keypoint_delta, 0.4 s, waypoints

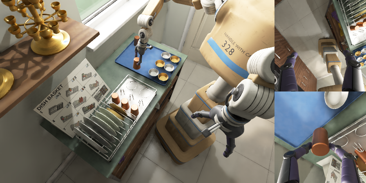R 3 857 800, -23 97 -6, 25 0 -97, 41, tips 0 -29 145, 0 29 146. L 242 510 155, 0 100 0, -52 0 86, 126, tips 0 75 146, 0 -74 147. Base. Camera 1848, 1 85 53, 100 -1 0

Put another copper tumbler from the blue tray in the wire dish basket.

R432484371503500486496501514t500525491i500464485 L500500500 B500500500
